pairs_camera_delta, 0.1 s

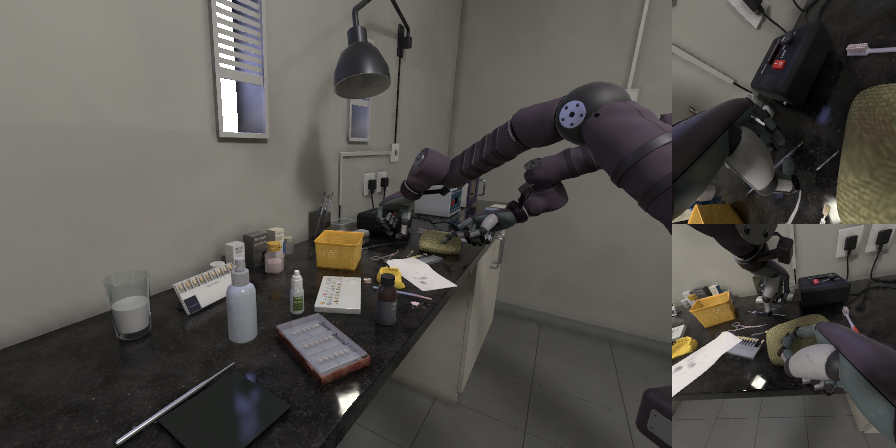R 363 70 893, -54 80 -27, -64 -19 74, 0, tips 35 89 106, 30 117 141, 5 31 67, -9 30 61, -21 30 56. L 171 44 997, -17 98 15, 45 21 -87, 9, tips 16 -23 122, 16 -60 123, 7 -35 79, -9 -32 70, -22 -32 62. Camera 1055, 2 -97 -23

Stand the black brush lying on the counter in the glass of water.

R: position x=+0 y=+3 z=+0 rotation rx=-0.4 ry=+0.0 rz=-0.6 thumb thumb_x=+0 thumb_y=+0 thumb_z=+0 index index_x=-2 index_y=-2 index_z=+1 middle middle_x=+0 middle_y=-1 middle_z=+1 ring ring_x=+0 ring_y=+0 ring_z=+0 little little_x=+0 little_y=+0 little_z=+0 | L: position x=-8 y=+0 z=+6 rotation rx=-0.1 ry=-6.8 rz=+0.0 thumb thumb_x=+0 thumb_y=+0 thumb_z=+0 index index_x=+0 index_y=+0 index_z=+0 middle middle_x=+0 middle_y=+0 middle_z=+0 ring ring_x=+0 ring_y=+0 ring_z=+0 little little_x=+0 little_y=+0 little_z=+0
